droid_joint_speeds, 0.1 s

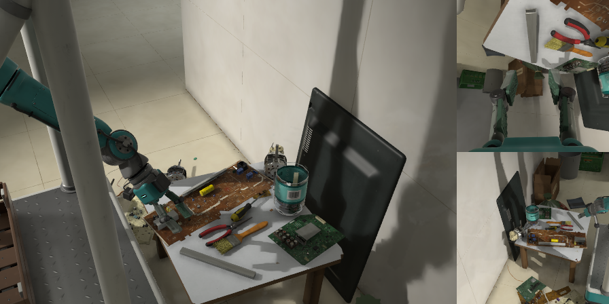R joints 24 -27 77 -57 -20 -104, 498 -161 120, 42 -51 -75, 77 64 0, 45. Camera 231 -943 953, 36 71 -61, 89 -45 0

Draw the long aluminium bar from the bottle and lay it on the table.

[0.01, -0.09, 0.23, 0.29, -0.07, -0.31, 0.53]
